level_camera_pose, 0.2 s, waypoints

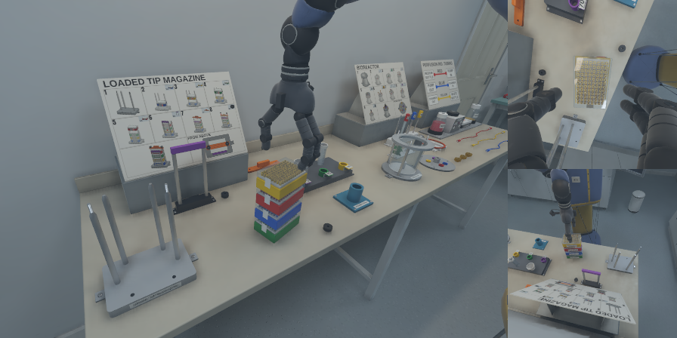R 92 279 572, 0 100 0, 72 0 -70, 106, tips 0 -65 177, 15 63 178, -15 63 178. Base. Camera 542, 2 50 86, 100 -4 0
R523570393500600500572500430106t500500500i500500500m500500500 B500500500

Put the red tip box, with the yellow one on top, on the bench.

R523572394500600500572500430106t500501500
